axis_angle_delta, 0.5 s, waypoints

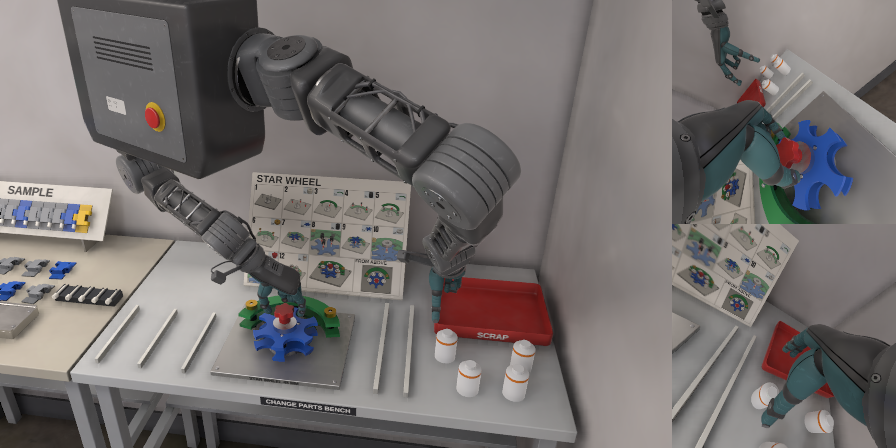R 300 -399 140, 0 0 -100, 94 34 0, 96, tips 15 -10 124, 24 103 125, 6 103 126, -10 40 66. L 123 -117 95, 19 10 -98, -48 88 0, 37, tips 15 -11 125, 15 -82 126, 6 -43 73, -10 -40 65. Base. Camera -622 -822 860, 70 53 -48, 60 -80 0

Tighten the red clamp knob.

right position: 0.0 0.0 0.0; gripper: 9.6; thumb: 0.0 0.0 0.0; index: 0.0 0.0 0.0; middle: 0.0 0.0 0.0; ring: 0.0 0.0 0.0
left position: 1.1 -0.2 0.0; rotation: -0.46 0.89 -0.01 12.0; gripper: 3.7; thumb: 0.0 0.0 0.0; index: 0.0 0.0 0.0; middle: 0.0 0.0 0.0; ring: 0.0 0.0 0.1
base: 0.0 0.0 0.0
